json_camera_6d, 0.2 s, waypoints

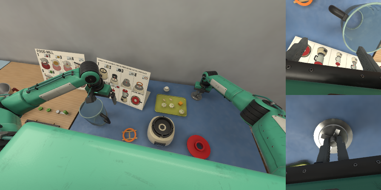R 450 -4 912, 0 58 81, 95 26 -19, 15. L -212 30 615, 0 58 81, -98 -16 12, 110. Base. Head 12 54. Camera 1568, 0 -58 -82
{"right": {"position": [0.450, -0.004, 0.912], "rotation": [0.324, -0.771, 0.548, 0.946, 0.262, -0.191], "gripper": 0.015}, "left": {"position": [-0.212, 0.030, 0.615], "rotation": [-0.200, 0.798, -0.568, -0.980, -0.162, 0.117], "gripper": 0.110}, "base": [0.000, 0.000, 0.000], "head": [0.201, 0.951]}

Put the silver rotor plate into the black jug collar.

{"right": {"position": [0.450, -0.004, 0.912], "rotation": [0.325, -0.771, 0.548, 0.946, 0.267, -0.185], "gripper": 0.000}, "left": {"position": [-0.212, 0.030, 0.616], "rotation": [-0.200, 0.799, -0.567, -0.980, -0.163, 0.116], "gripper": 0.110}, "base": [0.000, 0.001, 0.000], "head": [0.204, 0.950]}
